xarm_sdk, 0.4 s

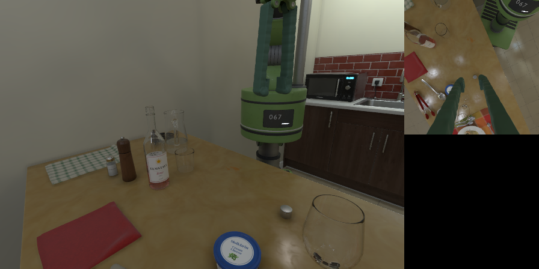R 654 -146 1266, -1 -1 -100, -46 89 0, 48. Camera 1186 -273 1320, -94 -11 -32, -10 99 -4
arm.set_servo_cartesian([654.2, -146.3, 1266.0, 180.0, -0.9, -152.7])
arm.set_gripper_position(290)

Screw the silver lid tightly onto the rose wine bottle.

arm.set_servo_cartesian([686.8, -118.6, 1174.0, 180.1, -0.1, -143.2])
